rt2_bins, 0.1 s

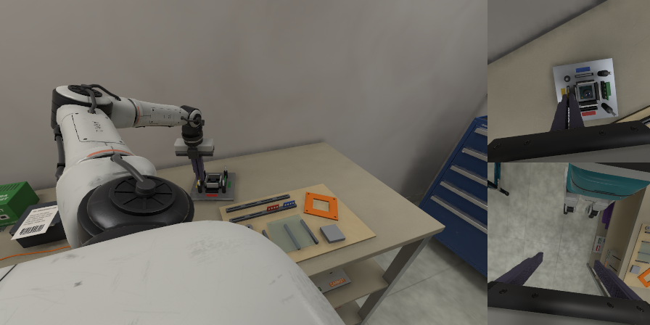R 371 -104 1206, 0 0 -100, 0 100 0, 128. L 163 753 906, 4 10 -99, 94 -35 0, 4. Base. Head 70 33. Camera 100 84 1394, 29 79 -54, 94 -34 0

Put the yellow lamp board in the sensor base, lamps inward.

0 128 128 128 128 128 128 0 129 129 127 128 128 128 255 128 128 128 128 128
